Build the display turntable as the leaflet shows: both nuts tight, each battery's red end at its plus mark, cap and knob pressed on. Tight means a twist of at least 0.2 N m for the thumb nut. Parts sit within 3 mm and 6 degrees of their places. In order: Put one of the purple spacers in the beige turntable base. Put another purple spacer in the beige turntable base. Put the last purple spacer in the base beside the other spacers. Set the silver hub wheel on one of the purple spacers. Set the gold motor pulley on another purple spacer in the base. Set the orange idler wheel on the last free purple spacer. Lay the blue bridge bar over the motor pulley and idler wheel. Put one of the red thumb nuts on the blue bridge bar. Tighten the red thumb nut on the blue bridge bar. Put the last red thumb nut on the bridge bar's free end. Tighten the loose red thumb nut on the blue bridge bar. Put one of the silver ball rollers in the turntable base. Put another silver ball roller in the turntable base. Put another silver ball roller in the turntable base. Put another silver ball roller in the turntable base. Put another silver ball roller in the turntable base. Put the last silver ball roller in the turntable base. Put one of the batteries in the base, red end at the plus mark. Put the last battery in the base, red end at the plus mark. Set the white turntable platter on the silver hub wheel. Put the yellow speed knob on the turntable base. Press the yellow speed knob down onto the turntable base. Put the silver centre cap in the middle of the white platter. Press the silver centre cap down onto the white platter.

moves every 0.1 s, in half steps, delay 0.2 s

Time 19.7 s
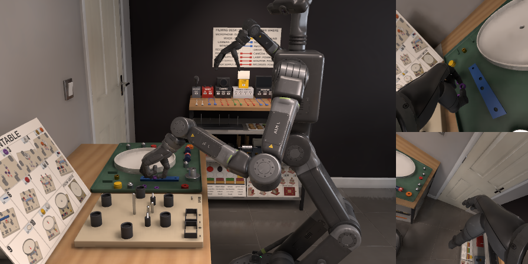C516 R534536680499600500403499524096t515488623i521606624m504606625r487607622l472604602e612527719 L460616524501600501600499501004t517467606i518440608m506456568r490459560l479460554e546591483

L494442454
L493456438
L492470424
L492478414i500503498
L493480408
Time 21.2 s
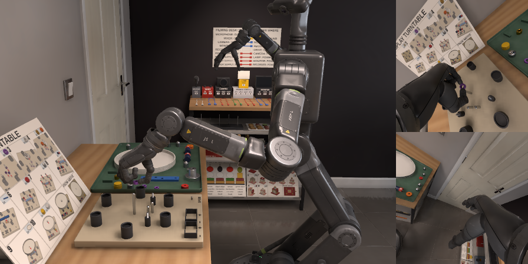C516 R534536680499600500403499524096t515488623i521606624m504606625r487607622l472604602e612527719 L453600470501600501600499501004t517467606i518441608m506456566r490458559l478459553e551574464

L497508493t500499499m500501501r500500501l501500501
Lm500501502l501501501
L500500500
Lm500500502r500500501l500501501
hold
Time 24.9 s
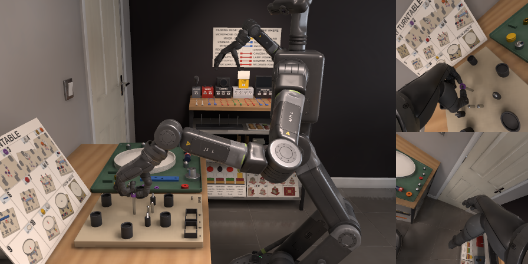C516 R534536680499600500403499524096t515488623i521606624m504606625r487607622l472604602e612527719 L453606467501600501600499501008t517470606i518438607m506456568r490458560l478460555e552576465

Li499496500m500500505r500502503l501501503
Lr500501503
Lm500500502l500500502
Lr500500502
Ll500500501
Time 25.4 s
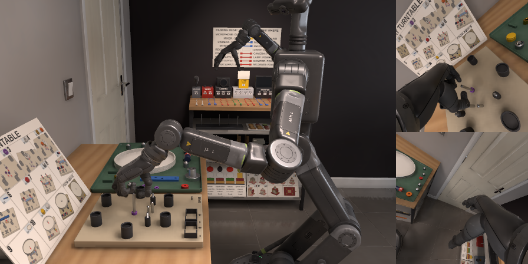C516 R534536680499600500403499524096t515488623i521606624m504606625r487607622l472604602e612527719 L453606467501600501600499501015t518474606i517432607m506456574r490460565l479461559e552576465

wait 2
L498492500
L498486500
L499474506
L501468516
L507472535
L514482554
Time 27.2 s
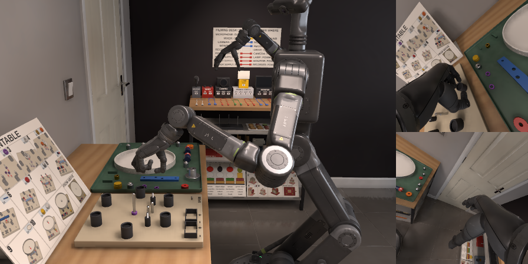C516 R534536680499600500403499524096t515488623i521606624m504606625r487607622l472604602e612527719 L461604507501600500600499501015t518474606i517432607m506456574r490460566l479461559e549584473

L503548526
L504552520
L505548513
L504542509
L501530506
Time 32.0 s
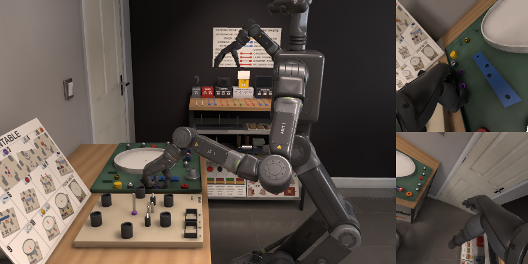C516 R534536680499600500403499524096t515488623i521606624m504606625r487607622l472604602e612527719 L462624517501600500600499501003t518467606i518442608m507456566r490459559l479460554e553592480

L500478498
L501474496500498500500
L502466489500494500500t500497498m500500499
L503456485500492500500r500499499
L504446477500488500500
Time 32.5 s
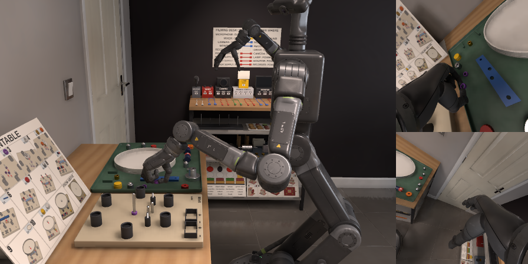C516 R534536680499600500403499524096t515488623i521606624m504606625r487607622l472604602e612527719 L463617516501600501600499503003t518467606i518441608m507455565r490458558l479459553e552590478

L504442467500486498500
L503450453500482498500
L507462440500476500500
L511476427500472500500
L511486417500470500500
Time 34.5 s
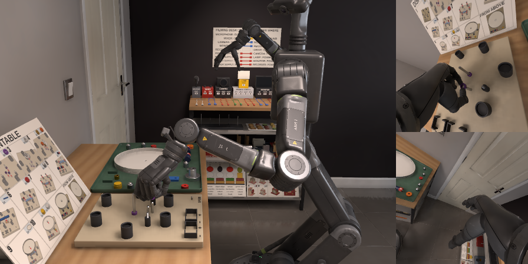C516 R534536680499600500403499524096t515488623i521606624m504606625r487607622l472604602e612527719 L466609470501600501585498552003t518467606i518441608m507455565r490458558l479459553e561585471

L498500500
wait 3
L500500502
L500502502
L500506500
L498506498
L498508500
L498508502
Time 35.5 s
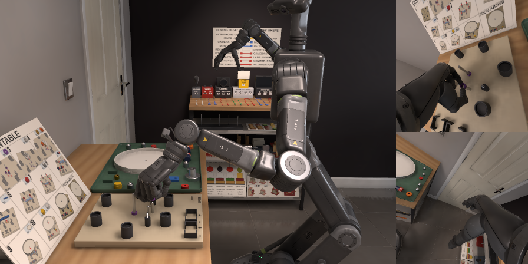C516 R534536680499600500403499524096t515488623i521606624m504606625r487607622l472604602e612527719 L466611470501600501585498552003t518467606i518441608m507455565r490458558l479459553e561586471

L498510502
L498510500
L500508500
L500508500
L498506502
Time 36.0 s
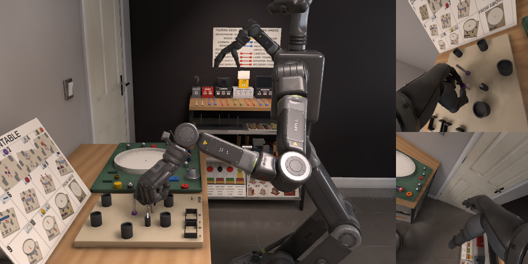C516 R534536680499600500403499524096t515488623i521606624m504606625r487607622l472604602e612527719 L466613470501600501585498552003t517466606i518441608m507455565r490458558l479459553e562586471

Lt501498499i501505497
hold
L498500502
hold
hold
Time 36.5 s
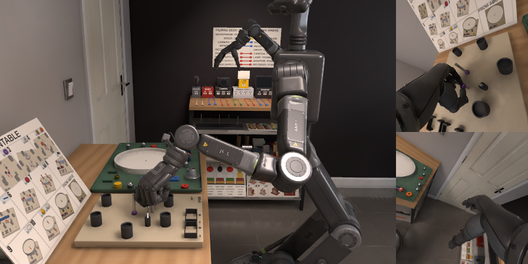C516 R534536680499600501403499524096t515488623i521606624m504606625r487607622l472604602e612527719 L466614470501600501585498552003t518466606i518441608m507455565r490458558l479459553e562587472

Li501504498
Lt500499500i500501500
Lt500501500i500499500
Lt500502500i500499500
Lt500503500i500498499
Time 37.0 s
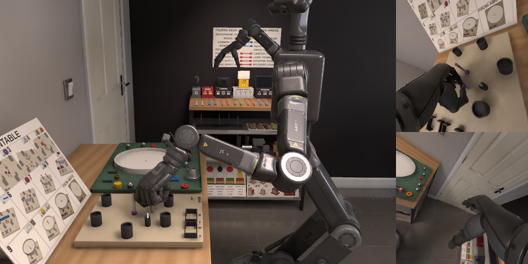C516 R534536680499600500403499524096t515488623i521606624m504606625r487607622l472604602e612527719 L467614470501600501585498552004t518467606i518440608m507455565r490458558l479459553e562587472

Lt500503500i500498500
Lt500505500i499494500m500500501r500501501l500500501
Li499494500m500501505r500500503l500500503
Li499495500m500501507r500500504
Lt500501500r500500504l500500503
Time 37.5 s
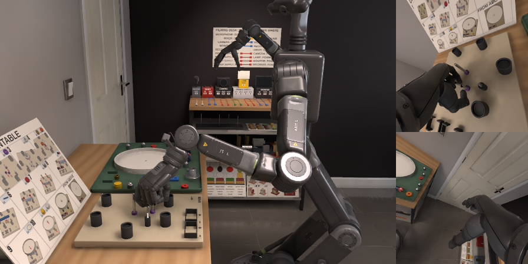C516 R534536680499600500403499524096t515488623i521606624m504606625r487607622l472604602e612527719 L466614470501600501585498552013t518473606i517434608m507456567r490458559l478459554e562587472

Lm500500504
Lr500500502l500500502
Lm500500502r500500502
Lr500502503l501502503
hold
hold
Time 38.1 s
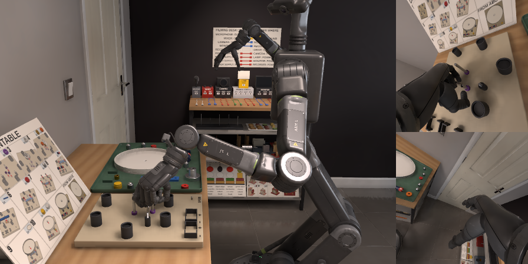C516 R534536680499600500403499524096t515488623i521606624m504606625r487607622l472604602e612527719 L466614470501600501585498552014t518474606i517432608m507456574r490459565l479460558e562587472

L498492500
L498482500
L498464500
L499452504
L501448516500498500500
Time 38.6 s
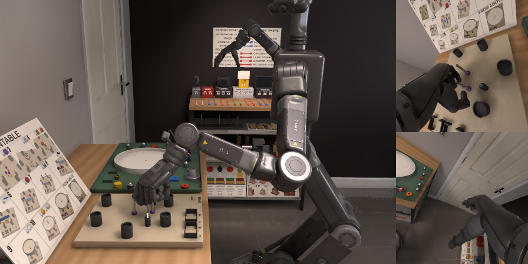C516 R534536680499600500403499524096t515488623i521606624m504606625r487607622l472604602e612527719 L466610470501600501585499552014t518474606i517432608m507456574r490460566l479461560e561586471

L502452532500494500500e479488494
L498466555500490500500
L492484575500488500500
L482496587500486498500
L471502587500484498500
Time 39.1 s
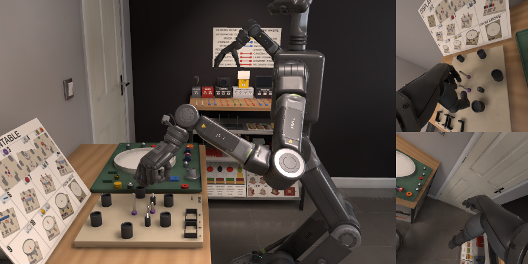C516 R535536680499600501403499524096t515488623i521606624m504606625r487607622l472604602e612527719 L466600481500600501582499558014t518474606i517432608m507456574r490460566l479461560e554585471

L467506585500484500500
L465510584500484500500
L465510584500484500500
L467506585500484500500
L472510580502486500500
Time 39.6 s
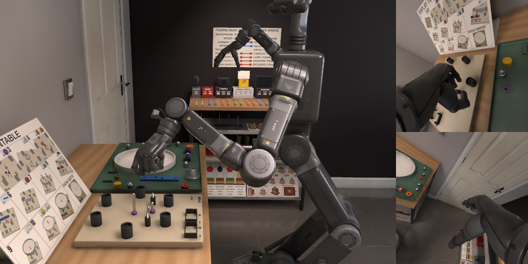C516 R534536680499600501403499524096t515488623i521606624m504606625r487607622l472604602e612527719 L458602503501600501572499569014t518474606i517432608m507456574r490460566l479461560e538589485

L476518568502490500500
L482534548500494500500
L488544533500496500500
L491550520
L494548513
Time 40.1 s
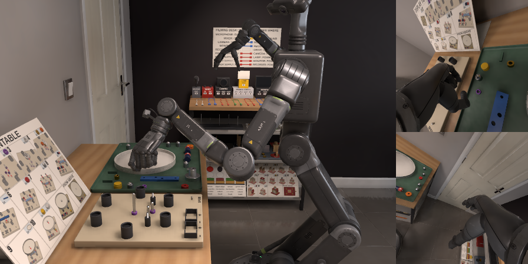C516 R534536681500600500403499524096t515488623i521606624m504606625r487607622l472604602e612527719 L453609519501600501566499575014t518474606i517432608m507456574r490460566l479461560e530592499

L497542507e511508502
L499534504
L498526502
L498522502
L500516500
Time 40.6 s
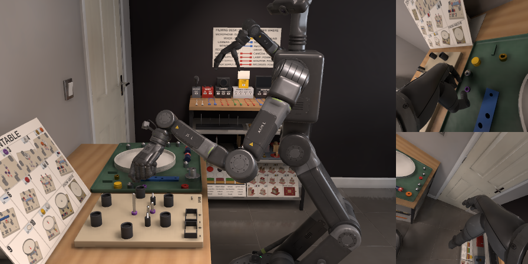C516 R534536680500600500403499524096t515488623i521606624m504606625r487607622l472604602e612527719 L452619521501600501566498575014t518474606i517432608m507456574r490460566l479461560e532595500

L500510500
hold
L500502498
hold
hold
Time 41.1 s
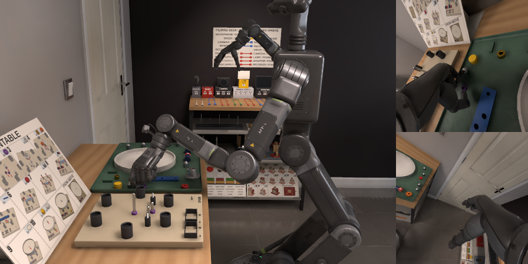C516 R534536681499600500403499524096t515488623i521606624m504606625r487607622l472604602e612527719 L452622521501600501566498575014t518474606i517432608m507456574r490460566l479461560e533595501

hold
L500500498
L501502496
L501504496
L501506496
L502508498
L502510498
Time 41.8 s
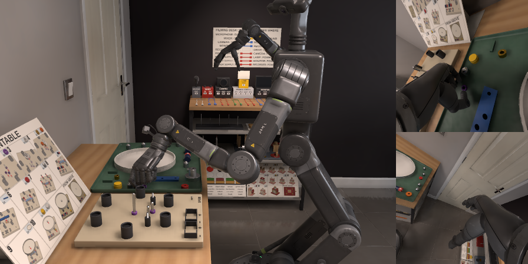C516 R534536680500600500403499524096t515488623i521606624m504606625r487607622l472604602e612527719 L452622521501600501566498575014t518474606i517432608m507456574r490460566l479461560e534596500

L502508500
L500512500
hold
L499512496
hold
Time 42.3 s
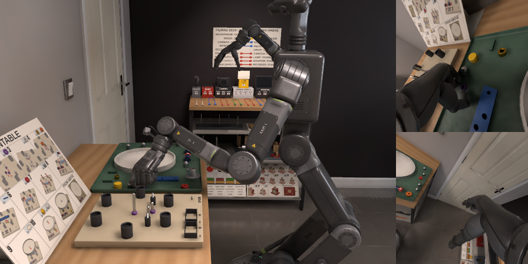C516 R535536681499600500403499524096t515488623i521606624m504606625r487607622l472604602e612527719 L452624521500600501566499575014t518474606i517433607m507456574r490460566l479461560e535596500

hold
Li499497501
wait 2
Lt500495500i500503501
Li500504501
Li501504500
Lt500498500i501505500
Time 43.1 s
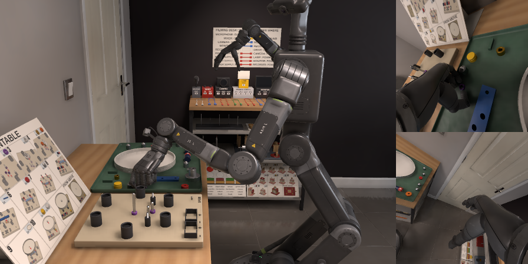C516 R534536681499600500403499524096t515488623i521606624m504606625r487607622l472604602e611527719 L452625521500600501567499575010t518471606i518436608m507456574r490460566l479461560e535596500

Lt500498500i501504500
Lt500498500i500504500
Lt500501500i499500500
Lt500498498i500502498m500500497r500500498l500500498
Lr500500497l500500497
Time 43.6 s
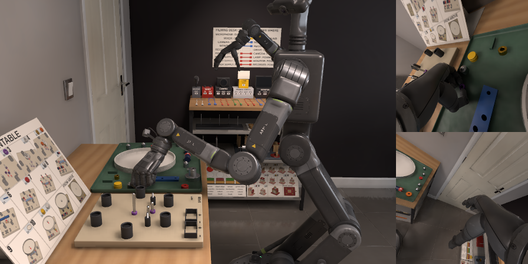C516 R534536680499600500403499524096t515488623i521606624m504606625r487607622l472604602e612527719 L452625520500600501566499575004t518468606i519441608m507456574r490460566l479461560e535596500

Lt501496499i501503499m500500497r500500497
Lm500500497r500500497l501500497
Lt500498499i500504499m500500497r500500497
L500498500i500504499m500500497r500500497l500500498
L500494500m500500497r500500497l500499498
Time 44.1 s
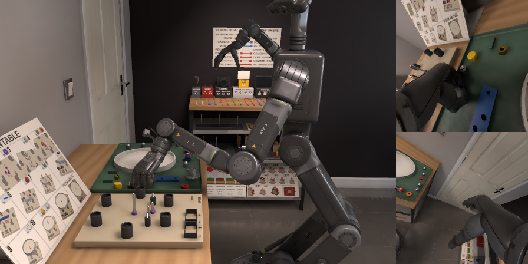C516 R534536680499600500403499524096t515488623i521606624m504606625r487607622l472604602e612527719 L452625521501600501566499575003t518467606i519441607m507456570r490460562l479461556e535596500

L500488500
L498484500m500499498r500499498l500499499
L500482500
L500480498
L501474496m500500499r499499499l500499499
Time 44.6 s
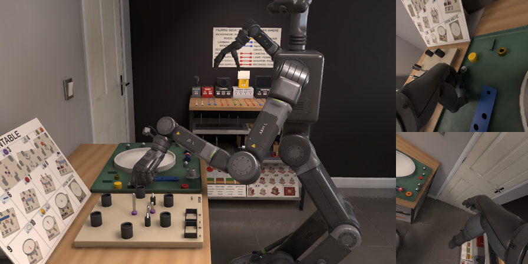C516 R534536680500600500403499524096t515488623i521606624m504606625r487607622l472604602e612527719 L452623521501600501566498575003t518467606i518441608m507456566r490460558l479460553e534596500

L503468493500502500500
L506454491500504500500
L510442486500506500500e491484475
L512434477500508500500
L514434467500510500500
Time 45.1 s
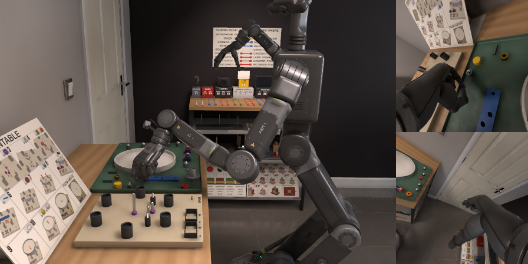C516 R534536681500600500403499524096t515488623i521606624m504606625r487607622l472604602e612527719 L453614520500600501568499574003t518467606i518441608m507455565r490459558l478459552e532593497

L519448452500514500500
L523464437500518498500
L526480422500522498500
L525488414500524500500
L524492410500524500500
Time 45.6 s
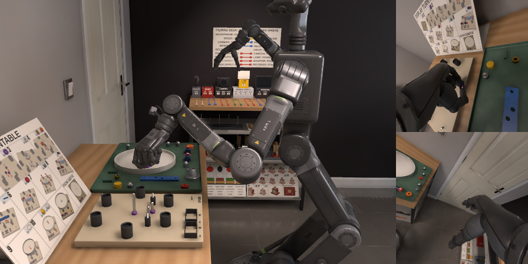C516 R534536681499600500403499524096t515488623i521606624m504606625r487607622l472604602e612527719 L458601508501600501576499565003t518467606i518441608m507455564r490459557l478459552e537588484

L524492410500524500500
L524492412500524500500
L523492416500524500500
L516494420500520500500
L507498419500516500500
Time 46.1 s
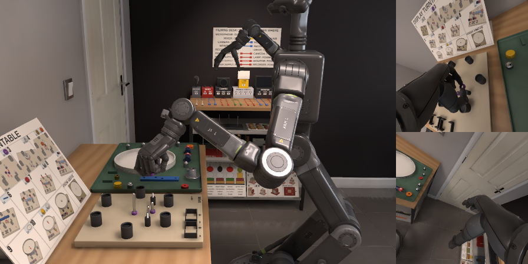C516 R534536680499600500403499524096t515488623i521606624m504606625r487607622l472604602e612527719 L465599485501600501588499547003t518467606i518441608m507455564r490459558l478459552e555582469

L497508429500510500500
L491518441
L488528459
L491534475
L494534489
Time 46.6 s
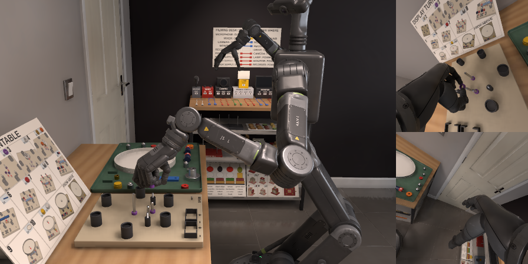C516 R534536680499600500403499524096t515488623i521606624m504606625r487607622l472604602e612527719 L465601466501600501593499537003t518467606i518441608m507455564r490459557l478459552e560580466

L498528498
L498522500
L498518500t499499499i501505497r500499500
L496510501
L496506501
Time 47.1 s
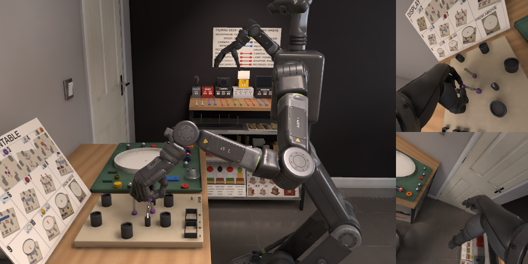C516 R534536680499600500403499524096t515488623i521606624m504606625r487607622l472604602e612527719 L465608464501600501593499537003t518467606i518441608m507455564r490459557l478459552e562583468

hold
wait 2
L498500502
L496502503
L494504503
L494506501
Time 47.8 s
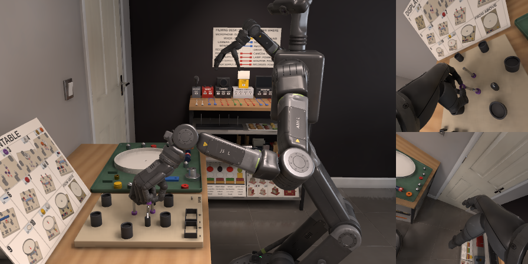C516 R534536680499600500403499524096t515488623i521606624m504606625r487607622l472604602e612527719 L464610464501600501593499537003t517467606i518441607m507455564r490458558l478459552e562583468

L496506501
L496506501
L498506502
L498508502
L500508502
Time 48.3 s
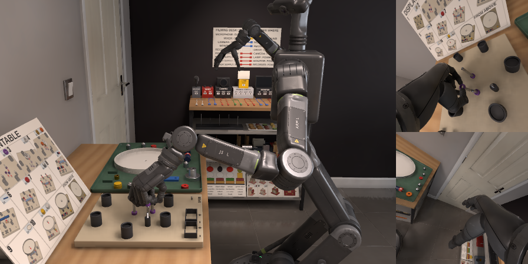C516 R534536680499600500403499524096t515488623i521606624m504606625r487607622l472604602e612527719 L463611464501600501593499537003t517467606i518441607m507455564r490458558l478459552e561583468

L500506500
L498506500
L498506500
L496504501
L496504501
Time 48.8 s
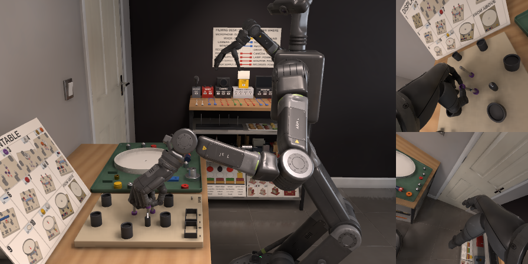C516 R534536680499600500403499524096t515488623i521606624m504606625r487607622l472604602e612527719 L463613464501600501593499537004t517467606i518442607m507455564r490458558l478459552e562584469

hold
hold
hold
Lt500499500i500502499
Lt500499500i500501500
Lt500501500i500499500
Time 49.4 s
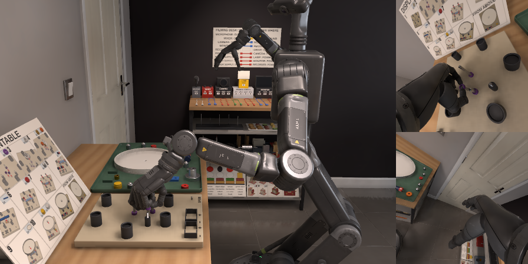C516 R535536680499600500403499524096t515488623i521606624m504606625r487607622l472604602e612527719 L463614464501600501593499537004t517467606i518442607m507455564r490458558l478459552e562584469

Lt500502500i500498500
Lt500503501i500497500
Lt500504501i500497500
Lt500507501i499493500m500501504r500501502l500501502
Lt500505500m500500506r500503503l500502503
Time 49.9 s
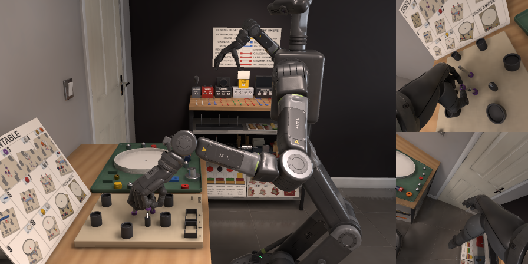C516 R534536680499600500403499524096t515488623i521606624m504606625r487607622l472604602e612527719 L463614464501600501593499537009t517471607i518438608m507455564r490458558l478459552e561584469

Lt500501499m500501507r500501506l501502503
Lm500500505r500500505l501502503
Li500499500m500500503l501501503
Lm500500502r500500502
Lr500500502
